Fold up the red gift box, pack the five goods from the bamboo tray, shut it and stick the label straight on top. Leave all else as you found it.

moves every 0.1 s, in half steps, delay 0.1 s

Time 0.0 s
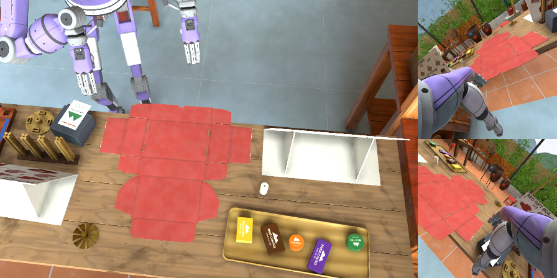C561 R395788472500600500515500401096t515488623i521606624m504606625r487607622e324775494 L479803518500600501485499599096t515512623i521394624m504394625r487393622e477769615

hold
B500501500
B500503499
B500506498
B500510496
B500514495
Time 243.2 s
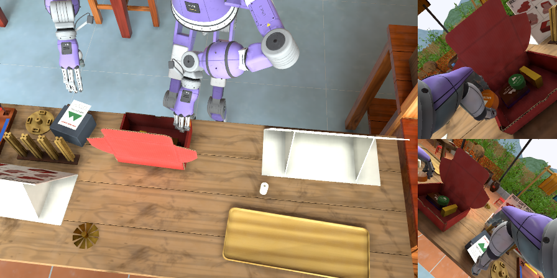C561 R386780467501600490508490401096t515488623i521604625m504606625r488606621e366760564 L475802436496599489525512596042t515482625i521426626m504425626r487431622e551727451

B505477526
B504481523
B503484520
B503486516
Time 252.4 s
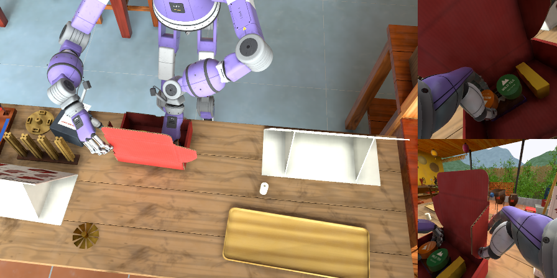C561 R414799414560579489512478403043t515518624i521576625m504576625r488577621e374781515 L463821425500600500515500599042t516482624i520426625m504425625r487431622e533738456

R498500498498500500500t501502500i500498501m500498500r500498500 Lt501478496i500513498m501508498
R477500497490490501500t501505499i500499500m500499500 Lt500492499i500504499m500503499
R459498494482478504500t501512498i500495499m500497499 Lt500501500i500499500m500499500r500499500
R464498489483468508500t501517497i500492499m500495499 Lt500501500m500499500r500498500
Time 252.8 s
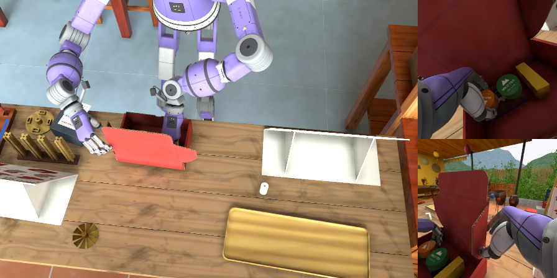C561 R412799414560579489515475404041t515519624i521575626m504575625r488575621e373781515 L463821425500600500515500599043t516483624i520426625m504425626r487431622e533738456

R480500487486460512500t500496500i500500501m500499500 Lt500501500i500498500m500498500r500497500
R502500500500502500500t499491502i500503501m500501501 Lt500502500i500498500m500498500r500497500
Lt500505500i500494500m500495500r500493500
Rt500496501 Lt500510500i500490500m500490500r500486500
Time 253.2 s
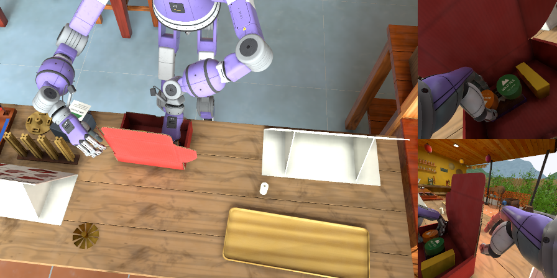C561 R407798412558581491531468410034t515524624i521573626m504573625r488575621e373778510 L463821425500600500515500599047t515485624i520423625m504422626r487429622e533737456

Rt500498500 Lt500507500m500492500r500486500
hold
R500502500
R497502496498490502500 L502504500
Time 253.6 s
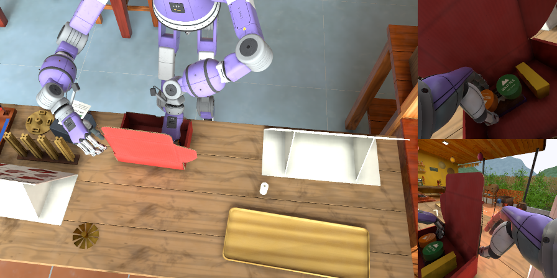C561 R408798413559580490526469409039t514520624i521574626m504574625r488575621e373779512 L463821425500600500515500599065t515493624i520414625m504413626r487414622e533738456

R497504490495478507500 L504512499i501500500
R494502485489468510500 L504508499
R492500485488462512500 L502494500
R475466493491478509500 L502456502492500501500t500499500
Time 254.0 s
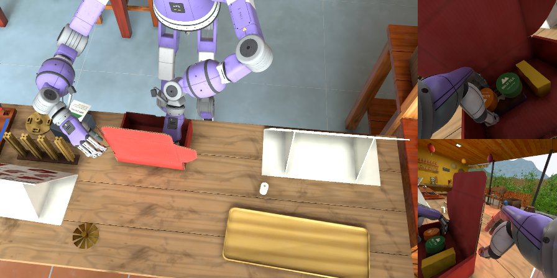C561 R407799411556582495540467415040t514519624i521574626m504574625r488575621e375776506 L464822425500600500515500599065t515494624i521414625m504413626r487413622e533738456

R452426507497506505500 L507418507480504503500e527458502
R445406524498524500500 L528410510475518506500e563450515
R453406539500528500500 L556426508477536507500e604458538
R478418558500530500500 L573440504479548509500e630464563
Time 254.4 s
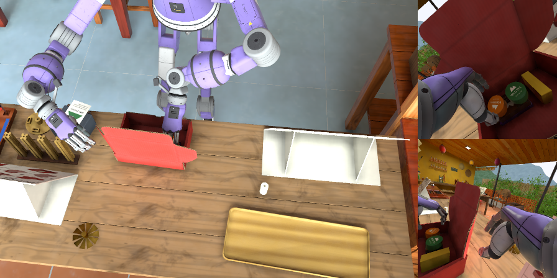C561 R398786412553585492543465417040t514519624i521574626m504574625r488575621e369771506 L466808425497599488520513597065t515493624i521414625m504413626r487413622e541731457

R504434572500534500500 L581444501479552509500e633468582
R535450560491536505500 L575444487486552512500e618470591
R563462532478538513500e489516552 L564446469496552517500
R584464506470538518500e524536511 L552444450501552520500
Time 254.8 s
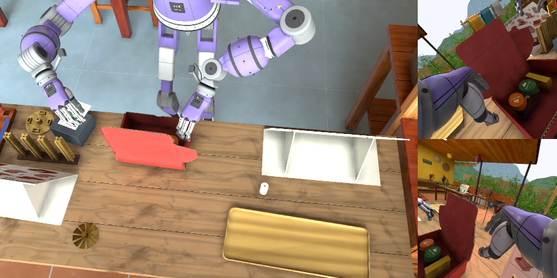C561 R398771425546585476521463409040t514519624i521574626m504574625r488575621e358769524 L482795424483596477552529580064t515493624i521414625m504413626r487413622e568724473

R593464489468538519500e559556472 L541440434503548522500
R598466482467540521500e591570445 L533440421505546522500e458432474
R602468482465542523500e618576431 L522450414506546517500e443476453
R596466482467540521500 L507472420506542511500
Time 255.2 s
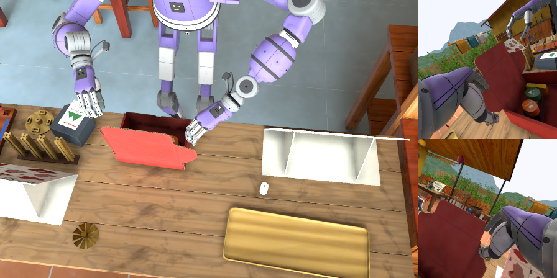C561 R416763423522581446502444417040t515519624i521574626m504574625r488575621e370780520 L490782411461592488573538557064t515493624i521414625m504413626r487413622e569710476

R586470482470536518500 L489492423503534506500e426544436
R576476481474532518500 L475502423500528502500e416562437
R557484486480524515500 L478506441502518500500e427556452
R527492494 L488504471500508500500
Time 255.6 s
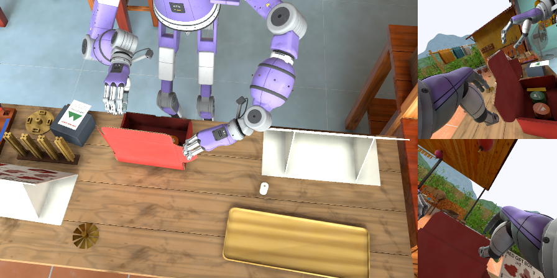C561 R434756418494568427490427432040t515519624i521574626m504574625r488575621e395791508 L489779394456590503584540536064t515493624i521414625m504413626r487413622e553718463

R506498499
hold
R500500500500500500500
hold
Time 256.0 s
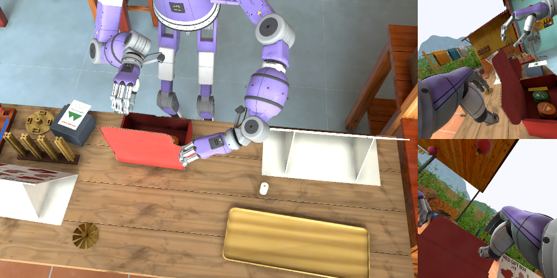C561 R437755417488565425490424436040t515519624i521574626m504574625r488575621e400791506 L487779391456590505586540533064t515493624i521414625m504413626r487413622e547722460

hold
R497522476 L482528504500508500500t500494500i500506500m500506500r500505500
R495542450 L463556507500516500500t500490500i500510500m500511500r500510500e459554482
R491550439500498500500 L456568504500520500500t500493500i500504500m500502500r500506500e443566480
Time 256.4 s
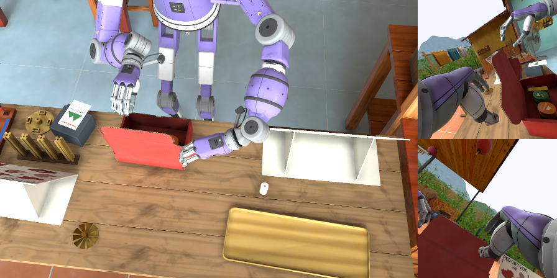C561 R437757415488565425490424436040t515519624i521574626m504574625r488575621e400791506 L486781391456590505586540531062t515492624i521415625m504414626r487414622e546723459

R494546442 L460562504500520500500t499500500i500501500m500501500r500501500
R497530466 L474540504500512500500t499497500i500503500m500503500r500503500
Lt500492499i499507499m500505499r500503500
R500500502 Lt500499500i500502500m500502500r500502500
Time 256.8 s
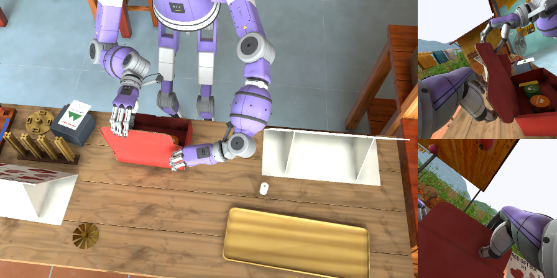C561 R436766404489565425490424436040t515519624i521574626m504574625r488575621e400791506 L478794392457590511589540519051t515486624i521421625m504420626r487420622e534736456

Lt500496500i500503500m500502500r500501500
Rt500503500i500497500m500497500r500498500 Lt500502500i500499500m500501500
Rt500505500i500495500m500495500r500495500
Rt500505500i500495500m500495500
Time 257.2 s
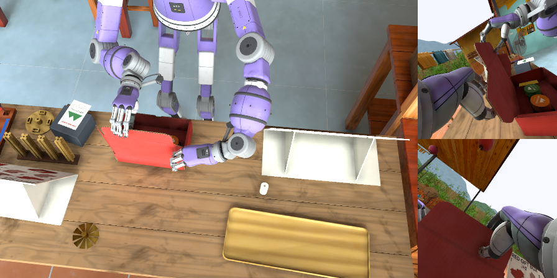C561 R436766404489565424490424436039t515520624i521574625m504573625r488574621e400791506 L478794393457590511589540519041t515481624i521425625m504424625r487423622e534736456

Rt500505500i500494500m500495500r500495500
Rt500504500i500494500m500495500r500495500
Rt500504500i500494500m500495500
Rt500504500i500497500m500494500r500495500
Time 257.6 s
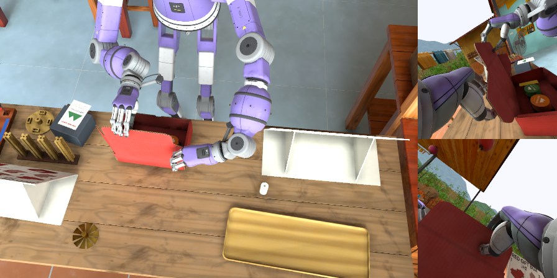C561 R436766404489565424490424436026t515526624i521567626m504567626r488568621e400791506 L478794393457590511589540519043t515483624i521424625m504424625r487423622e534736456

Rt500505500i500501500m500495500r500496500
Rt501500500i500501500m500494500r500495500
Rt500499500m500494500r500495500
Rm500494500r500495500
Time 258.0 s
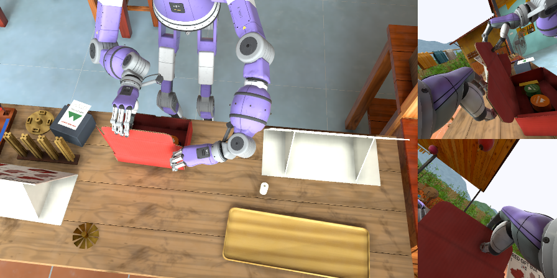C561 R436766404489565424490424436019t515529625i521566626m504560626r488562621e400791506 L478794393457590511589540519043t515483624i521424625m504424625r487423622e534736456

Rm500494500r500501500
Rt500502499i500498499m500499499r500499500
Rt501516496i500491498m500497498r500498499
R500502502498500500500t503528490i500484495m500494496r500496499 L500500502
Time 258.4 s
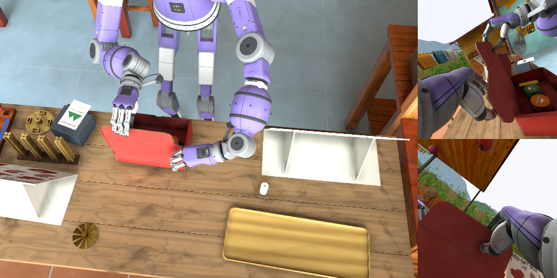C561 R436766404489565424490424436017t515528624i521564625m504555626r488560622e400791506 L478794393457590511589540519043t515483624i521424625m504424625r487423622e534736456

R504504518492500501500t504534485i499481493m500490495r500495498 L506498511506492501500
R507508535484500502500t504527488m501490495r501494498 L509498519512484502500
R508520541478500503500i499485494m501488494r501494498 L509498523514478502500
R505532536474500504500m501488494r501494498 L509500523514476502500
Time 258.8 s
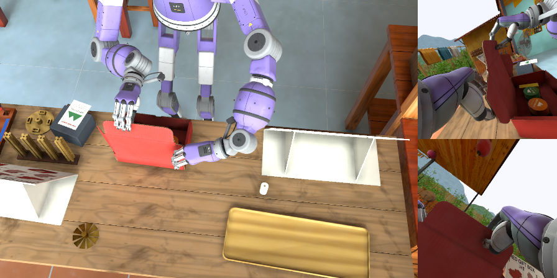C561 R437766410488558420491419442001t515539621i520557623m504554625r488558621e400794511 L479794395455589513587540529043t515483624i521424625m504424625r487423622e539733457

R504542530474500504500i500486495m501487493 L507500519517474504500
R501548524472502504500t503519492m502486493 L504500514519472505500
R500552516472502504500t503516494m502485492r500493497e508518555 L501502510519472505500t502500501
R501552510474500504500t503517492m500487494r500495498 L499502510517472504500
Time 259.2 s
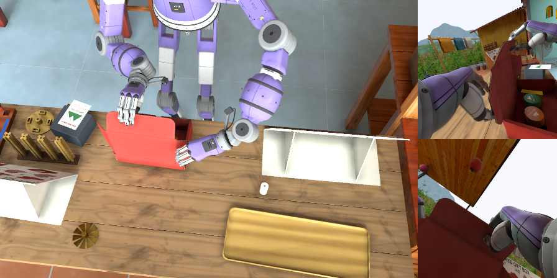C561 R438771416486540409494408461000t516547619i520558624m505557626r488559622e401800525 L480793400450586514578537551043t512482624i521424625m504424625r487423622e550729461

R501552504474500504500 L497502510515470506500t504501501
R500546500476500503500 L497502510515468506500
R500540498474500504500 L497502510515468506500t505501500
R500534500476500503500t503520489r501497499 L495502511513468508500
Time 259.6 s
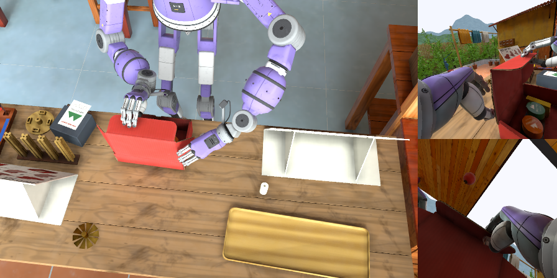C561 R438778418485520403497402480000t516544621i520557624m505558627r487558621e401801530 L480794402444582512562532571043t513482625i521424625m504424625r487423622e557727465

R500516498496500501500 L491502509513468508500t506501500
R498496498518500496500 L487502510513470504500
R498484498525500494500 L483502510510476503500
R498480498526500496500 L483502508508484501500t505499500
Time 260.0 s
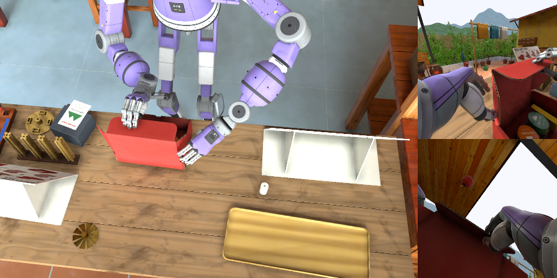C561 R438778418485520403497402481000t516544621i520557624m505558627r488557621e400800529 L479794404439579506543527586045t515484625i521424625m504424625r487423622e562728469

R497478496526500496500t503522488i500487495r500498500 L480502505506494499500
R497476496525500494500 L476500503506500497500t504498500
R500486498516498496500t503524487i499485494m500484493 L484500502
L492500501t503497500
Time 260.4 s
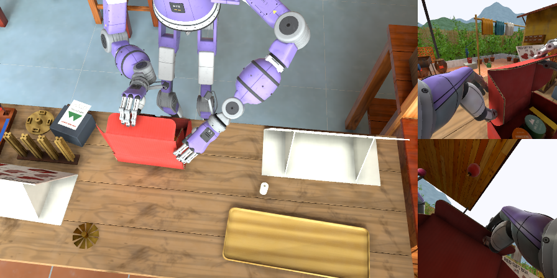C561 R438774417486537408494407464000t516545620i521557624m504557627r488558622e405802531 L475794405440579507540523589045t516484625i521424625m504424625r487423622e561727468

Rr500496499
hold
Rt504518491i501489496m503488494r500498499 L501500496498504500500t502497500
Rt501506498i500496499m501496499r500499500 L520496485488518500500
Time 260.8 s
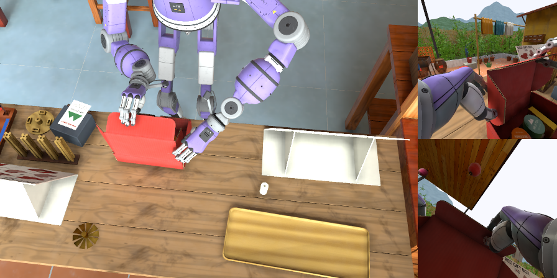C561 R438774417487537408495407463000t514544620i519556624m502556627r487557622e404802530 L475794406440579507540523589044t516484625i521424625m504424625r487423622e561727467

Rt500499500i500501500m500501500r500501500 L539496472478534499500
Ri499501500m499501500r500502500 L532498471475544497500t501498499
R498500498502502500500t500498499i500502499m499502499r500502500 L515500480481546493500t499500499
R495480507512502498500t500498500i500502500m500502499r501503500 L503500490489528493500t498501500
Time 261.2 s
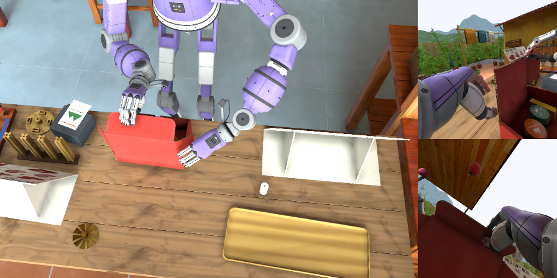C561 R438774417487537408495407463001t514543621i519559625m502559628r487559622e404802531 L481794401443581511562534571041t518481624i521424625m504424625r487423622e559728466

R497458523522500495500t500493501i500506500m500506499r500505500 Lt498502500
R508446557524498497500t500485503i501512501m500513499r500511500
R509452579522496499500t500479503i501517501m501511499r500515500 Lt499501500
R473482564529484502500t501483503m500509499r500511499e428482508 L502498500
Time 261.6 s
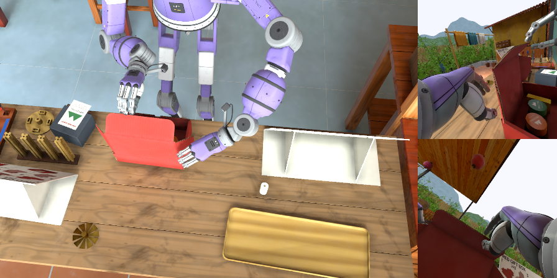C561 R438765426488551415493414450020t514532622i520568625m502568626r487568622e403801529 L481794400446583512568535564043t516482624i521424625m504424625r487423622e555728464

R432514536539470505500t501489501i501506500m502507499r500506499e359450506 L500496498
R412528522543464506500i501500500e328418512 L498494498
R410528521543462504500t500498500m502502500r500501500e327388522 L498494498
R414528520545462504500 L500494498
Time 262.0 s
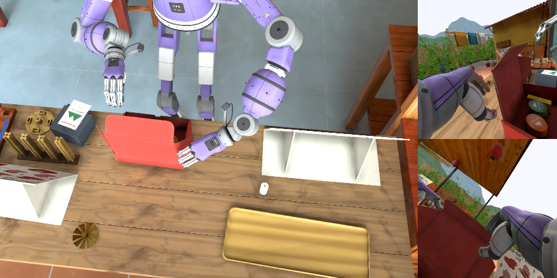C561 R425769435503573431510431428043t515518624i521577625m504576625r487576621e379791531 L481793399446583513568535564044t515483624i521424625m504424625r487423622e555727464

R415526514545464504500 L500492498
R417524502542470494500 L500492498
R419520485536476483500 L500494500
R423512468530486466500 L500494500
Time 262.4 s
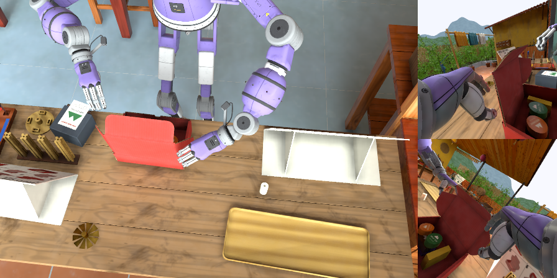C561 R408776438518590460530457415043t515518624i521576625m504576625r487577621e351762538 L481791399446583512568535564044t515483624i521424625m504424625r487423622e555726464

R431506453524498452500 L500494500
R445506437522500453500 L500494498
R463508424517492463500 L500494498
R483512407511480478500 L500494498
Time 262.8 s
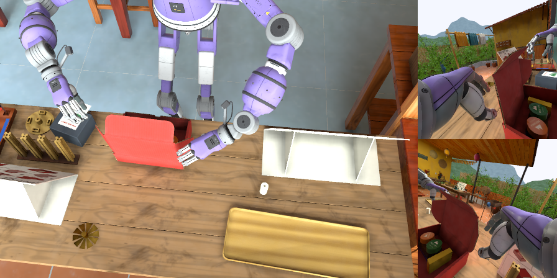C561 R395777428547585477521464409043t515518624i521576625m504576625r487577621e349756534 L481790399446583512568535564044t515483624i521424625m504424625r487423622e555725464

R501514403503472494500 L500496500
R508508440500480500500 L500498500
R505502481
hold
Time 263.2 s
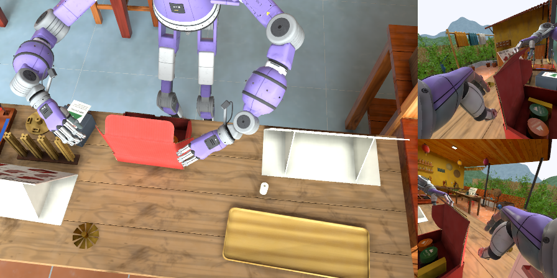C561 R395779412555582488533465413043t515518624i521576625m504576625r487577621e360763511 L481789399446583512568535564044t515483624i521424625m504424625r487423622e555725464

hold
hold
hold
R500502500
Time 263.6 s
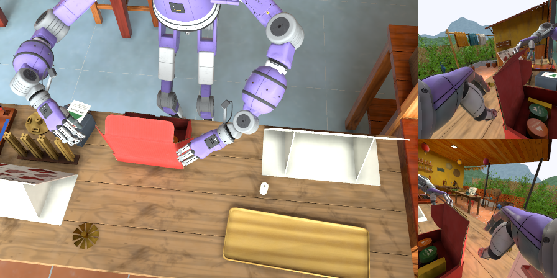C561 R395779413555583488533465412043t515518624i521576625m504576625r487577621e360763511 L481789399446583512568535564044t515483624i521424625m504424625r487423622e555725464

hold
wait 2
R522520495500492500500 L500500498500502500500
R543538490500482500500 L499500496500504498500
R553544489502478500500 L499500494500506498500
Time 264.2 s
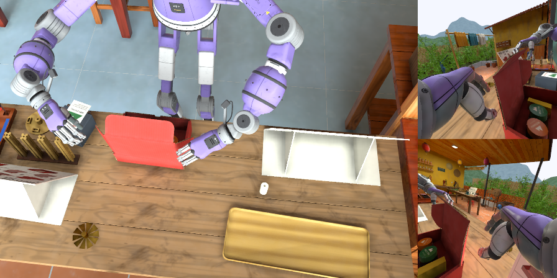C561 R396781412555583489535465413043t515518624i521576625m504576625r487577621e361763510 L481789399446583513569535564044t515483624i521424625m504424625r487423622e555725464

R549540489502482500500
R532526500502496498500 L497500506502496500500
R516512512505510495500 L496500515506488501500
R506502515507520495500 L496498517506482503500
